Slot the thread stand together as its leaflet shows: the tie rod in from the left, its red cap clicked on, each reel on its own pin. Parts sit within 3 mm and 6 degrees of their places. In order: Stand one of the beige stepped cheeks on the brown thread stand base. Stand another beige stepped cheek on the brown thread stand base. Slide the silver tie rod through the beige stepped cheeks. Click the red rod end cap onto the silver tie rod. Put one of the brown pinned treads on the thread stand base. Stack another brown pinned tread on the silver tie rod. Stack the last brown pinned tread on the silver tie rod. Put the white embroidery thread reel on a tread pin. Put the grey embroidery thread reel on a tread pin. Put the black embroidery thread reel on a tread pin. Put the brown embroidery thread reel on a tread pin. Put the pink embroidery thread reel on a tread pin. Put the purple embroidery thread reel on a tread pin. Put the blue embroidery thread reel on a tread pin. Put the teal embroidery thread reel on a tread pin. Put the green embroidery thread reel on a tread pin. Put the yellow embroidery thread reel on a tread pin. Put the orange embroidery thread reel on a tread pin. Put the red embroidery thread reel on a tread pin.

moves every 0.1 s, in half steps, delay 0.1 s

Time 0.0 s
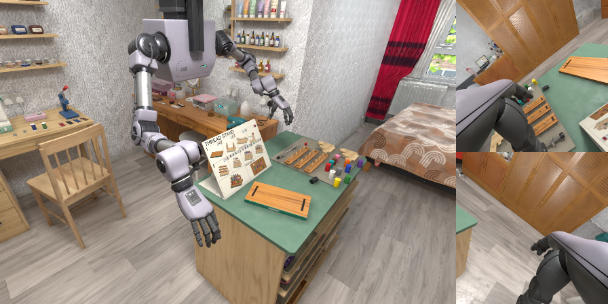C530 R482638375500600500573500432096t515488623i526605624m505606625r484606622l460602603e420601458 L575626563500600500427500568096t515512623i526395624m505394625r484394622l460398603e532560657

hold
L494508504500502500500
L485520509500504500500
L471536516502508500500
L457550519502512502500
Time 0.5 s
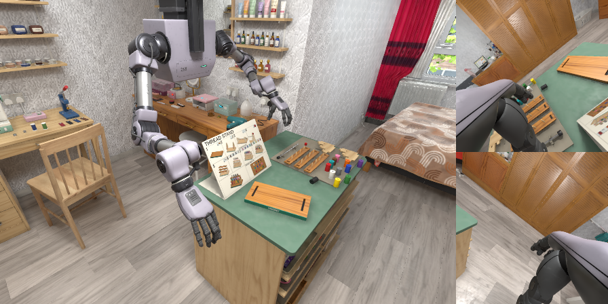C530 R482638375500600500573500432096t515488623i526605624m505606625r484606622l460602603e420601458 L573629565500600500428500570096t515512623i526395624m505394625r484394622l460398603e529562657

L451560523502512502500
L453560523502512500500
L459552519502512500500
L471536514502508500500
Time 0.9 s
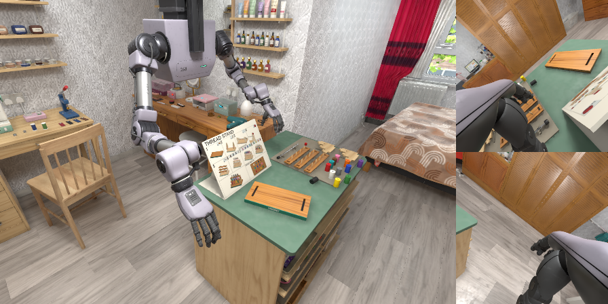C530 R482638375500600500573500432096t515488623i526605624m505606625r484606622l460602603e420601458 L563642570500600502435498576096t515512623i526395624m505394625r484394622l460398603e510576658

L485520509500504500500
hold
hold
L500500500
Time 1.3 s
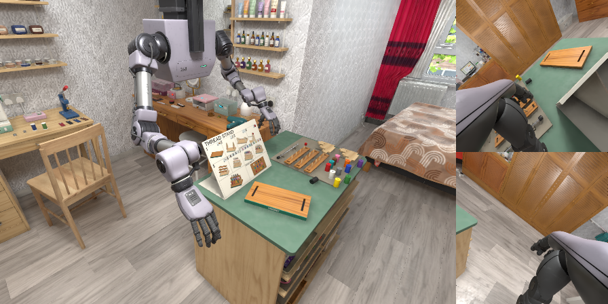C530 R482638375500600500573500432096t515488623i526605624m505606625r484606622l460602603e420601458 L560645571500600502437498578096t515512623i526395624m505394625r484394622l460398603e503579657

hold
B500501495
B501505483
B503510467
B505514453
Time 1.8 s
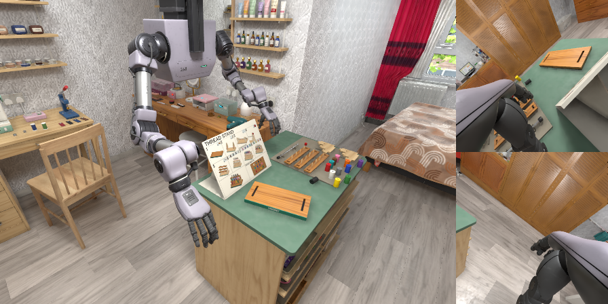C530 R479638375500600500572500430096t515488623i526605624m505606625r484606622l460602603e419601459 L561645569500600502439498579096t515512623i526395624m505394625r484394622l460398603e506579656

B506518440
B506519434
B507520430
B507519433
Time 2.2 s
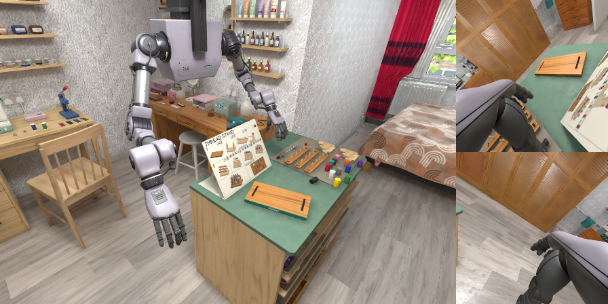C530 R455638375500600500559500419096t515488623i526605624m505606625r484606622l460602603e410601468 L568645553500600502453498588096t515512623i526395624m505394625r484394622l460398603e529579648

B506518439
B504515449
B503510464
B502505480
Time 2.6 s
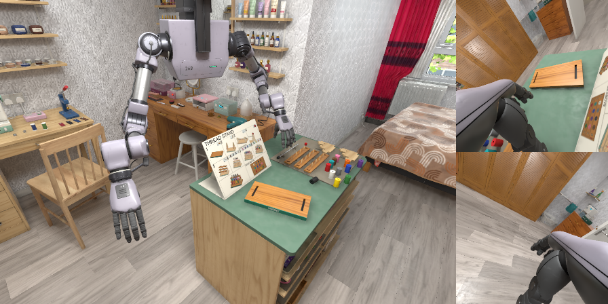C530 R429638380500600500543500410096t515488623i526605624m505606625r484606622l460602603e402601480 L574645534501600502470498595096t515512623i526395624m505394625r484394622l460398603e553579635

B501503490
B499504486
L500500500 B498509472
B498514456
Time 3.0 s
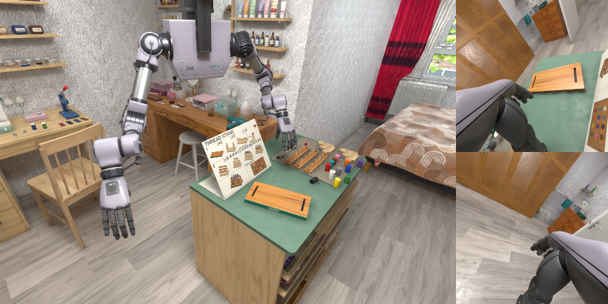C530 R422638383500600500538500408096t515488623i526605624m505606625r484606622l460602603e400601484 L574645529501600502475498597096t515512623i526395624m505394625r484394622l460398603e558579630

B499518444
B499520435
B498522431
B498521433
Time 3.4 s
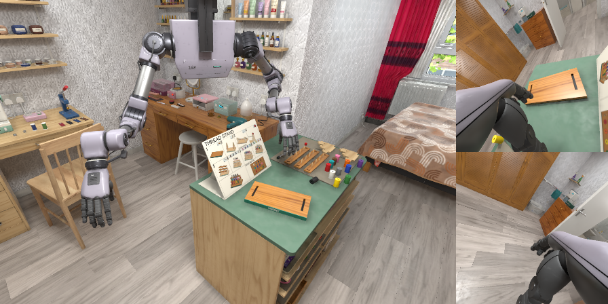C530 R400638395500600500523500403096t515488623i526605624m505606625r484606622l460602603e395601498 L574645514501600502491498600096t515512623i526395624m505394625r484394622l460398603e575579617

B498519438
B499516448
B499512460
B499507477
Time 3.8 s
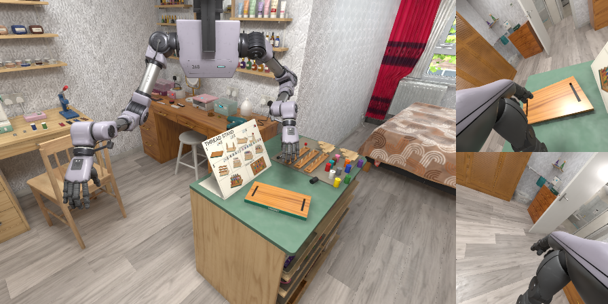C530 R378638413500600500504500400096t515488623i526605624m505606625r484606622l460602603e392601516 L571645498502600502510498599096t515512623i526395624m505394625r484394622l460398603e591579599

B499503489
B498503489
B496507475
B494512457
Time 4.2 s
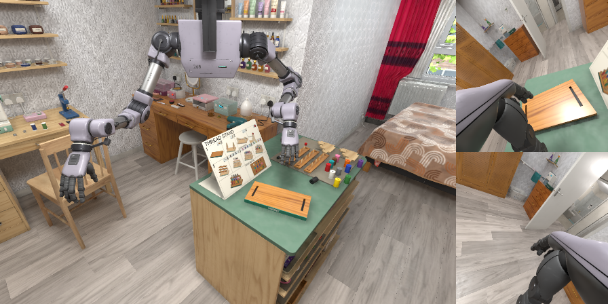C530 R372638419500600500499500400096t515488623i526605624m505606625r484606622l460602603e392601521 L570645494501600502515498599096t515512623i526395624m505394625r484394622l460398603e595579594

B492516444
B490518436
B489519431
B490519432
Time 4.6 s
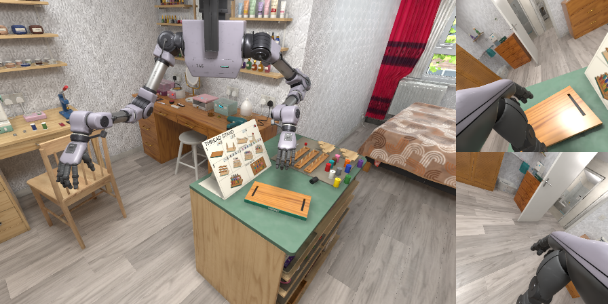C530 R357638441500600500483500401096t515488623i526605624m505606625r484606622l460602603e392601539 L564645484502600501531498595096t515512623i526395624m505394625r484394622l460398603e604579578

B491517438
B492514447
B494511460
B497507477
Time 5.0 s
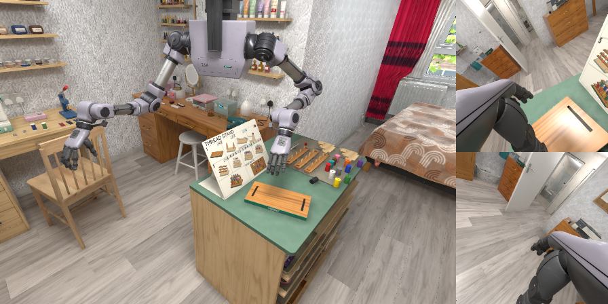C530 R343638471500600500465500406096t515488623i526605624m505606625r484606622l460602603e396601560 L554645473502600501548498588096t515512623i526395624m505394625r484394622l460398603e612579558

hold
hold
hold
hold
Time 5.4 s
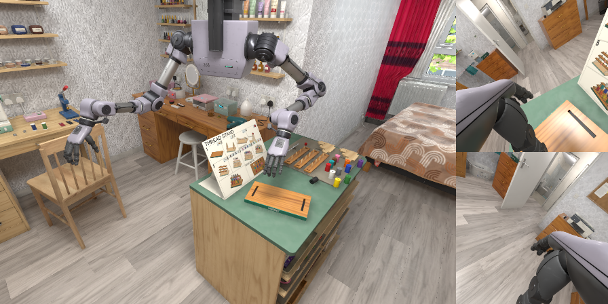C530 R341638477500600500461500408096t515488623i526605624m505606625r484606622l460602603e398601564 L552645471502600501552498585096t515512623i526395624m505394625r484394622l460398603e613579553

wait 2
Lm500503500
Lm500520498r501513501l501503502
Lm500547483r503539494l505524506
Li500501500m500555459r505560468l511555493
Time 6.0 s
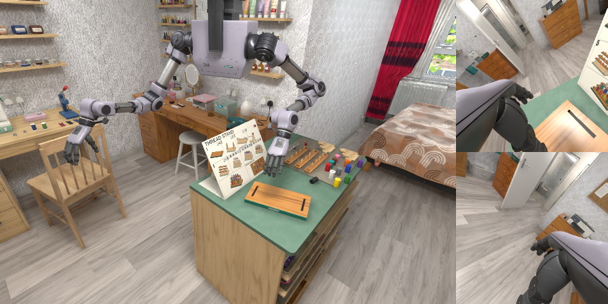C530 R341638477500600500461500408096t515488623i526605624m505606625r484606622l460602603e398601564 L552645471502600501552498586096t515512623i526395624m505401625r484397622l460399604e613579554

Lm500537455r503549451l512559464
Lm500514469r501523454l506534452
Li500499500
Lr500500492l500500489
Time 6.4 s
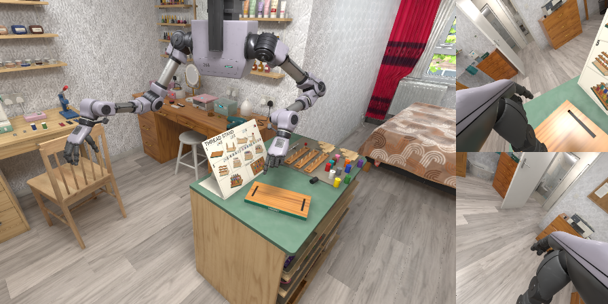C530 R341638477500600500461500408096t515488623i526605624m505606625r484606622l460602603e398601564 L552645471502600501552498586071t515512623i526396625m505456578r489460575l474464573e613579554

Lm500500499r500500498l500500497
L499510510500502500500
L498522526500504500500l500499498
L493538547500508502500
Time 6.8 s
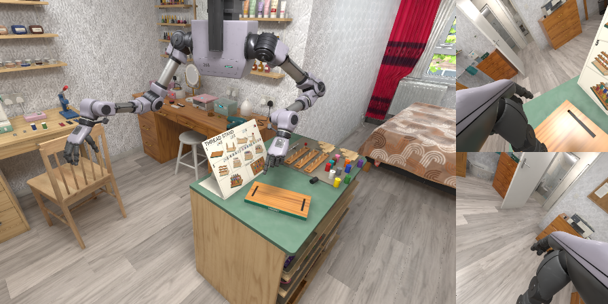C530 R341638477500600500461500408096t515488623i526605624m505606625r484606622l460602603e398601564 L552646472502600501552498585071t515512623i526395625m505457575r489460566l473463560e613580555

L492552561500512502500t500499500i500501500
L491560571500512502500t500496501i500504501
L489560575500512502500t500496501i499505501
L489560575500512502500t500493501i499507501
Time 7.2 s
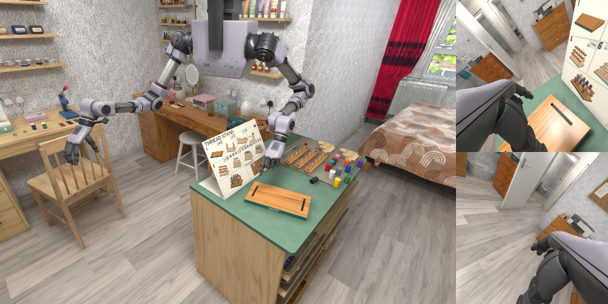C530 R341638477500600500461500408096t515488623i526605624m505606625r484606622l460602603e398601564 L550657484501600501559499581069t515511623i526397625m505457575r489460566l473462559e603584570

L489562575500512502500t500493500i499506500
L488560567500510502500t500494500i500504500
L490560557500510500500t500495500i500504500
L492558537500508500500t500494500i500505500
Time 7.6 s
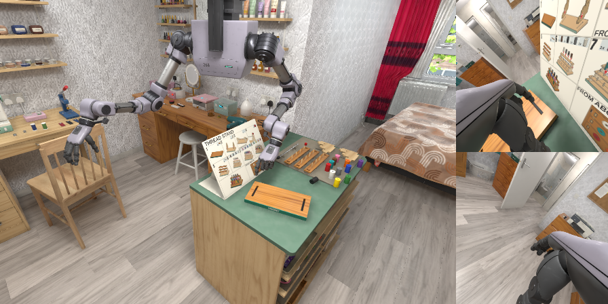C530 R341638477500600500461500408096t515488623i526605624m505606625r484606622l460602603e398601564 L548670500500600500565500576056t515502624i525405626m505457575r489460566l473462559e592586585

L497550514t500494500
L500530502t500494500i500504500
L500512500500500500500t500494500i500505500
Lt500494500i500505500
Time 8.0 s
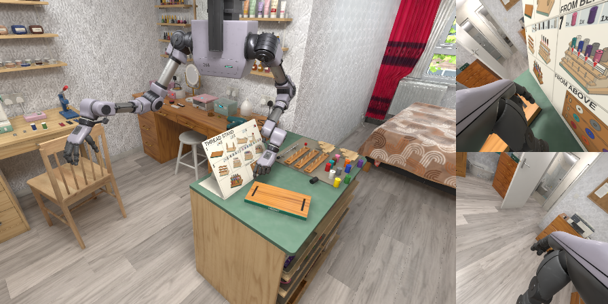C530 R341638477500600500461500408096t515488623i526605624m505606625r484606622l460602603e398601564 L547680505500600500568500573047t515495624i524410626m505457575r489460566l473462559e585590587

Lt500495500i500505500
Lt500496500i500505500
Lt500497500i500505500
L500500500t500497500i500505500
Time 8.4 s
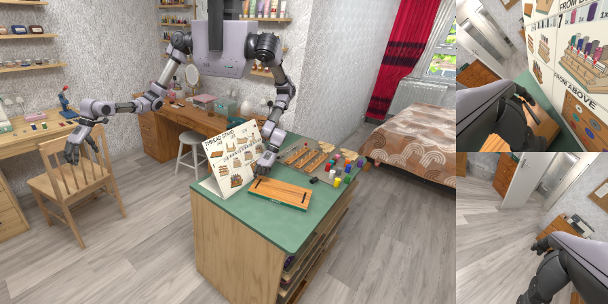C530 R341638477500600500461500408096t515488623i526605624m505606625r484606622l460602603e398601564 L547681505500600500568500573037t515489624i524417626m505457575r489460566l473462559e585590587

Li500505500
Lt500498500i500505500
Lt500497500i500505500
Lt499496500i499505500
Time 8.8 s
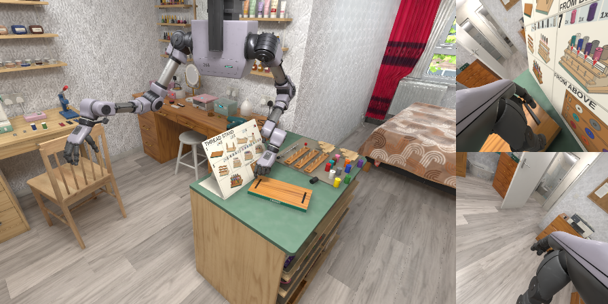C530 R341638477500600500461500408096t515488623i526605624m505606625r484606622l460602603e398601564 L547681505500600500568500573031t516486624i523423626m505457575r489460566l473462559e585590587

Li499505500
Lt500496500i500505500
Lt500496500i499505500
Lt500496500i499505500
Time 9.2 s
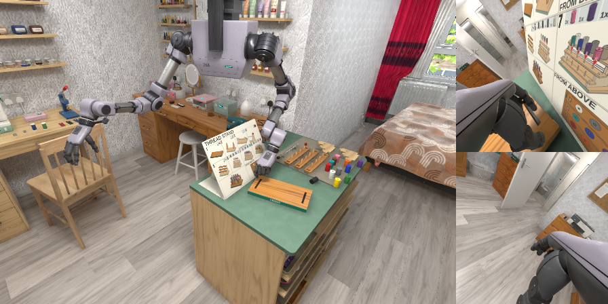C530 R341638477500600500461500408096t515488623i526605624m505606625r484606622l460602603e398601564 L547681505500600500568500573024t515482624i523429626m505457575r489460566l473462559e585590587

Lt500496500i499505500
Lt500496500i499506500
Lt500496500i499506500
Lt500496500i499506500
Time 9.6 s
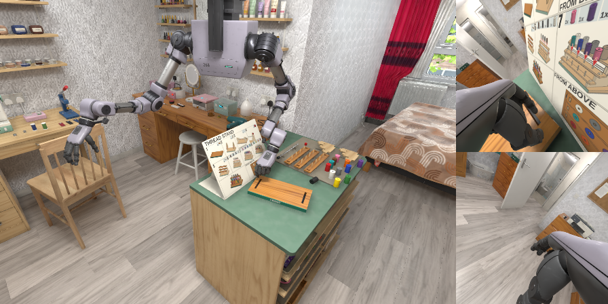C530 R341638477500600500461500408096t515488623i526605624m505606625r484606622l460602603e398601564 L547681505500600500568500573016t515477624i522436626m505457575r489460566l473462559e585590587

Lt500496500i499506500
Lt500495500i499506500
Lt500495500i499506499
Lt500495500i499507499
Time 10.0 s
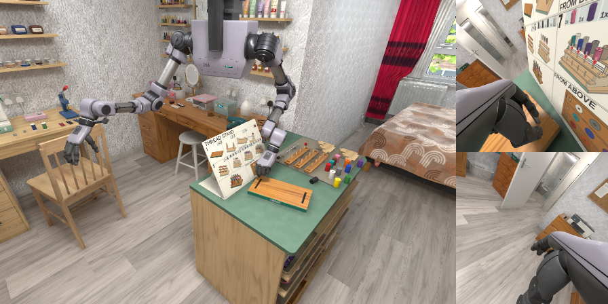C530 R341638477500600500461500408096t515488623i526605624m505606625r484606622l460602603e398601564 L547681505500600500568500573007t515472624i521444626m505457575r489460566l473462559e585590587

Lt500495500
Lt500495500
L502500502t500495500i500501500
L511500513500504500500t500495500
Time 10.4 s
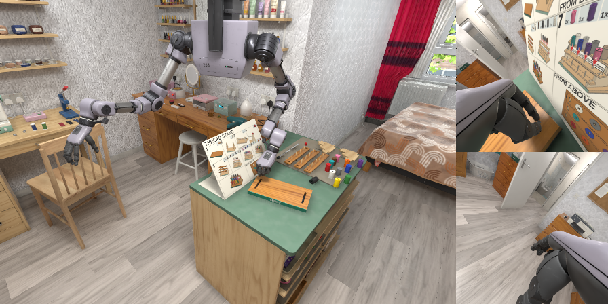C530 R341638477500600500461500408096t515488623i526605624m505606625r484606622l460602603e398601564 L547681505500600500568500573000t515466624i521450625m505457575r489460566l473462559e585590587

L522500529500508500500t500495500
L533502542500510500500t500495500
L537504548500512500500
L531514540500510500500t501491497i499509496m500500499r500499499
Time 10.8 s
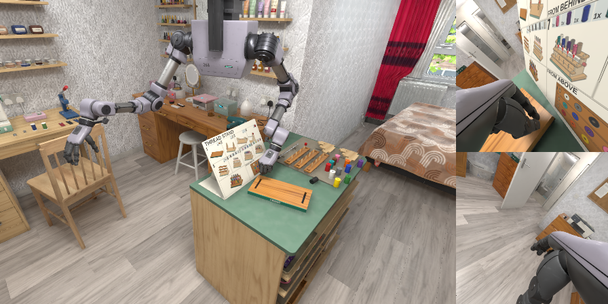C530 R341638477500600500461500408096t515488623i526605624m505606625r484606622l460602603e398601564 L551681510500600500571500570000t515461625i521449626m505457575r489460566l473462559e591585588

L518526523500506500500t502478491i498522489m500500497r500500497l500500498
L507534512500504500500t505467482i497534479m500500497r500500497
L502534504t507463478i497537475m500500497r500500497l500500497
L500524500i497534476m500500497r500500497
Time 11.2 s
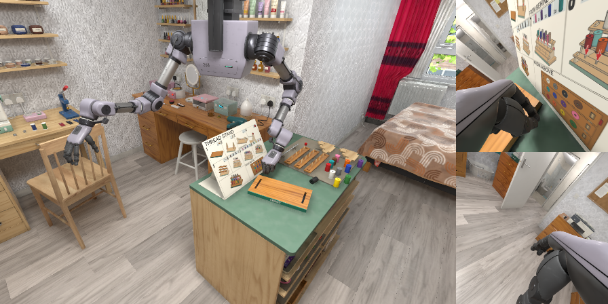C530 R341638477500600500461500408096t515488623i526605624m505606625r484606622l460602603e398601564 L556686516500600500575500566000t511456623i520454624m505457572r489460564l473462558e594582587

Lt507492497i500505497m500500497r500500497l500500498
Lt508485493i499511492m500500497r500500497l500500498
Lt507488495i499509494m500500497r500499498l500500498
Lt507493498i500504498m500500497l500499498
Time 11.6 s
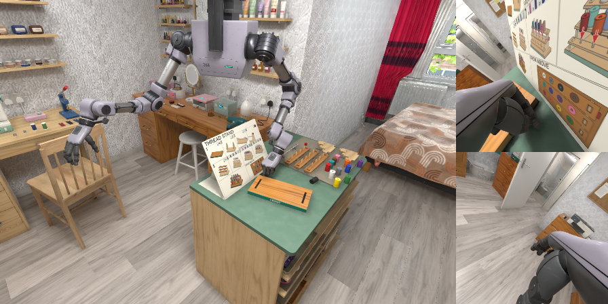C530 R341638477500600500461500408096t515488623i526605624m505606625r484606622l460602603e398601564 L556689516500600500575500566000t510446619i519465619m505455570r489460560l473462555e592584587

Lt507490496i499509495r500499499
L495500492t506501501i500498501m500501499r500499500l500499500
L491500485t505505503i500494503m500502500r500500502l500500502
L482500475500498500500m500502502r500500503
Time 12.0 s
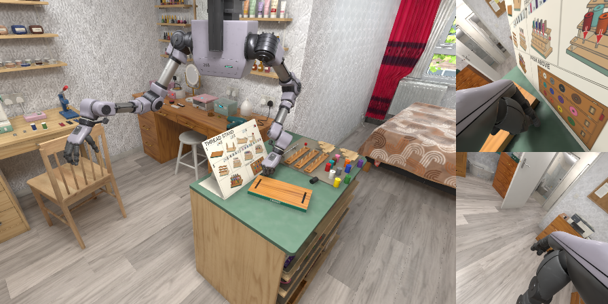C530 R341638477500600500461500408096t515488623i526605624m505606625r484606622l460602603e398601564 L555689515500600500575500566000t510448620i520462621m505455568r488459559l473461554e592585586

L476500472t505505503i500493503m500501502r500501503l500500502
L470500468500498500500t510470481i498528477m500500501r500500501
L463498456498496500500t510467480m500500497r500499498l500499498
L456498445498496502500t511465479i499524480r500500497
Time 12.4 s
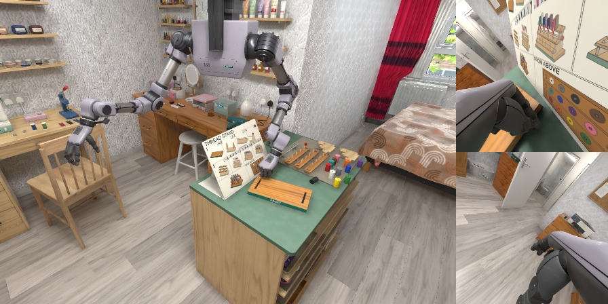C530 R342639478500600500461500408096t515488623i526605624m505606625r484606622l460602603e398601564 L551689512501600501574499567000t509452622i519468617m505456569r489459562l473461556e588589585

L460496443498496502500t511471482i499518485m500500497r500499497
L466494444t511472483m500500497r500499497l500499498
L466496442496498500500m500500497l500499498
L468494436496496500500m500500497r500499498l500499498
